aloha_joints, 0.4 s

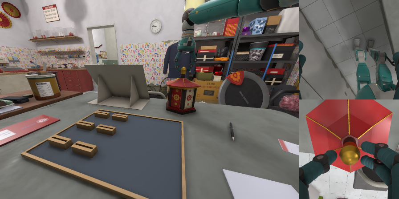R joints 67 100 -45 68 -80 94 133, 440 -624 246, 0 0 -100, 79 61 0, 35, tips 0 -27 145, 12 25 147, -12 25 146. L joints 109 80 -61 113 -69 102 -29, 426 236 332, 0 0 -100, 0 -100 0, 126, tips 0 75 145, 12 -74 147, -12 -74 147. Torso joints 435. Base. Head -46 20. Camera 168 -67 272, 66 -67 -34, -72 -70 0
[1.901, 1.393, -1.071, 1.964, -1.205, 1.786, -0.500, 1.00, 0.000, 0.075, 0.145, 0.012, -0.074, 0.147, -0.012, -0.074, 0.147, 1.165, 1.742, -0.793, 1.194, -1.393, 1.637, 2.315, 0.27, 0.000, -0.027, 0.145, 0.012, 0.025, 0.147, -0.012, 0.025, 0.146, 0.435, 0.000, 0.000, 0.000, -0.799, 0.347]

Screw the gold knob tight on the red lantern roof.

[1.901, 1.393, -1.071, 1.964, -1.205, 1.786, -0.500, 1.00, 0.000, 0.075, 0.145, 0.012, -0.074, 0.147, -0.012, -0.074, 0.147, 1.142, 1.736, -0.759, 1.188, -1.398, 1.646, 1.446, 0.28, 0.000, -0.027, 0.145, 0.012, 0.025, 0.147, -0.012, 0.024, 0.146, 0.435, 0.000, 0.000, 0.000, -0.799, 0.348]
